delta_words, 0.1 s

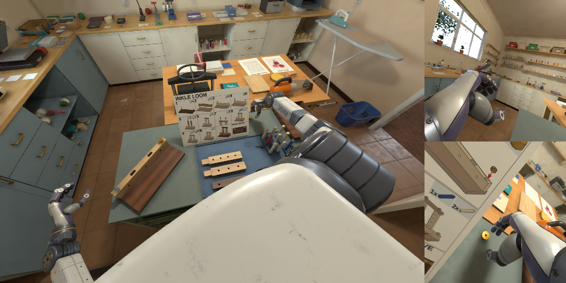R 277 673 683, -1 100 -1, -22 1 97, 40, tips 15 19 124, 24 75 126, 7 74 125, -10 40 66, -21 39 60. L -553 605 174, 12 31 94, 79 55 -28, 46, tips 15 -16 124, 20 -77 125, 4 -77 125, -13 -78 121, -28 -80 109. Base. Camera 1611, 0 83 56, 100 0 0

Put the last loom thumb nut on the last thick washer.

R left 9 down 20 away 23 tipaway 1 cw 1 tipright 1 open 1t500500500m500500500r500499501l500500500 L right 0 open 1t500500500m500500500r500500500l500500501 B500500500
